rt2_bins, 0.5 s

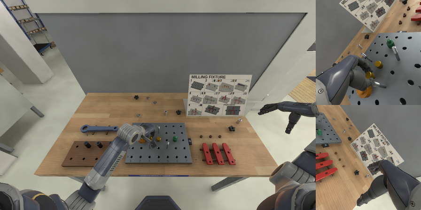R 430 -541 1094, 0 0 -100, 90 43 0, 96, tips 15 -12 123, 21 106 124, 4 106 125, -13 107 122, -28 104 102. L 449 42 911, 1 -2 -100, -87 50 -2, 16, tips 14 -32 124, 24 -61 125, 7 -64 125, -10 -43 56, -22 -42 51. Base. Head 0 46. Camera 114 -2 1531, 70 0 -72, 0 -100 0

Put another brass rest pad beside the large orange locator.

0 128 128 128 128 128 128 0 128 128 128 128 128 128 128 128 128 128 128 128 128 128 128 128 128 124 128 128 128 252 128 128 128 128 128 128 128 128 128 128 128 128 128 128 128 128 128 128 128 128
